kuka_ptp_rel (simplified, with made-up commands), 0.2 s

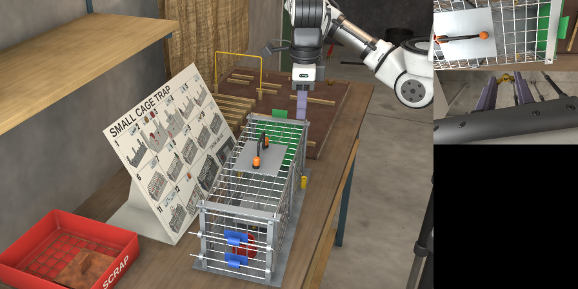R joints 16 113 -65 116 -57 100 -86, 482 282 249, -1 0 -100, 24 -97 0, 31. Torso joints 575. Base. Camera 265 1237 732, 35 -78 -51, -92 -40 -2

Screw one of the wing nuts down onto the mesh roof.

PTP_REL {A1 -8.30, A2 0.44, A3 -3.40, A4 -5.82, A5 -2.24, A6 0.28, A7 -5.01}
GRIP(0.0)
